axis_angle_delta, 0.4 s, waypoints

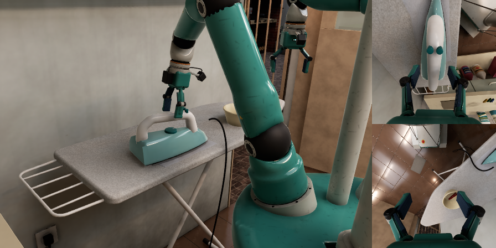R 435 57 1139, 0 0 -100, 0 100 0, 96. L 332 442 1026, -10 15 -98, -83 -56 0, 64. Camera -657 382 1386, 93 1 -38, 2 -100 2

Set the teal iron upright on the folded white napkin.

right position: 0.0 0.0 0.0
left position: -1.9 -2.8 6.9; rotation: -0.33 0.88 -0.35 0.4
